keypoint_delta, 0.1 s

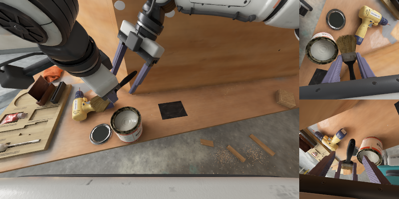R -96 242 277, -51 84 -18, 74 31 -60, 86. L -141 257 229, -10 93 35, -73 -31 61, 45. Base. Head 0 51. Camera 1365, 0 78 62, 100 0 0

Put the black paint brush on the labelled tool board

R500500500500500500500500500 L500500500507503494493497506 B500500500
